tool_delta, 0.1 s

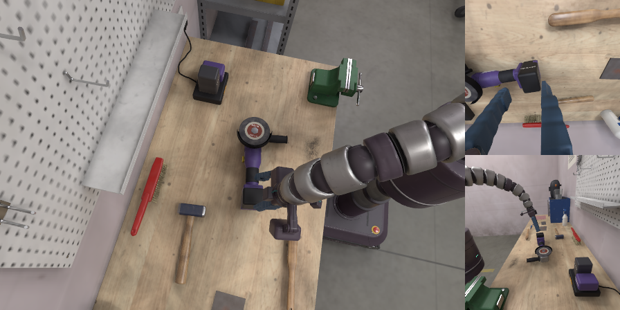R 118 915 180, -26 97 2, -4 1 -100, 78. Camera 1074, 3 94 35, 100 -4 0

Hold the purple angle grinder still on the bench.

R502498523
